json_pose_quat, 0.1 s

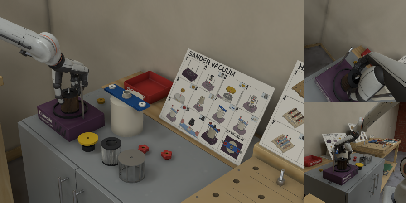R 501 -173 126, -1 0 -100, 100 9 -1, 63, tips 22 23 176, 34 108 178, 9 109 178, -14 57 91, -30 56 81. Base. Camera -686 -1413 1114, 70 50 -51, 59 -81 1
{"arm": {"position": [0.501, -0.173, 0.126], "rotation": [0.004, -0.674, -0.739, 0.001], "gripper": 0.063, "thumb": [0.022, 0.023, 0.176], "index": [0.034, 0.108, 0.178], "middle": [0.009, 0.109, 0.178], "ring": [-0.014, 0.057, 0.091], "little": [-0.030, 0.056, 0.081]}, "base": [0.000, 0.000, 0.000]}

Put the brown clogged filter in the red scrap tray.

{"arm": {"position": [0.501, -0.173, 0.145], "gripper": 0.048, "thumb": [0.023, 0.038, 0.175], "index": [0.033, 0.100, 0.177], "middle": [0.009, 0.101, 0.176], "ring": [-0.014, 0.057, 0.087], "little": [-0.029, 0.057, 0.077]}}
